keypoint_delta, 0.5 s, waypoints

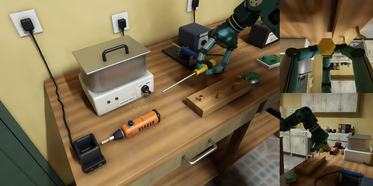R 190 361 541, -57 75 -35, 14 -33 -93, 24, tips 0 -22 151, 19 11 152, -14 8 151. Camera 474, -5 65 76, 100 7 0

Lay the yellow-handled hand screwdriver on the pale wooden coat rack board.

R591501506501496490495505517t500510495i489489493m501498499
